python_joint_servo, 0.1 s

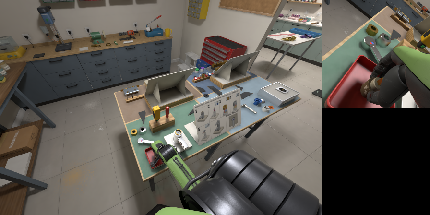R joints -14 7 109 -58 10, 406 -200 52, 0 -1 -100, 99 -11 0, 26, tips 15 24 124, 24 66 125, 5 65 126, -10 43 56. Torso joints 887. Base. Head -33 46. Camera 117 -44 804, 58 -38 -72, -55 -84 0
arm.servo_j([-0.249, 0.117, 1.895, -1.005, 0.171])
arm.gripper.move(0.026)
arm.move_thumb(0.015, 0.024, 0.124)
arm.move_index(0.024, 0.066, 0.125)
arm.move_middle(0.005, 0.065, 0.126)
arm.move_ring(-0.010, 0.043, 0.056)
torso.move(0.887)
base.move(0.000, 0.000, 0.000)
head.move(-0.581, 0.801)

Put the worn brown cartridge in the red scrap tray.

arm.servo_j([-0.250, 0.114, 1.852, -0.958, 0.172])
arm.gripper.move(0.011)
arm.move_thumb(0.018, 0.063, 0.108)
arm.move_index(0.021, 0.045, 0.118)
arm.move_middle(0.005, 0.045, 0.116)
head.move(-0.578, 0.800)
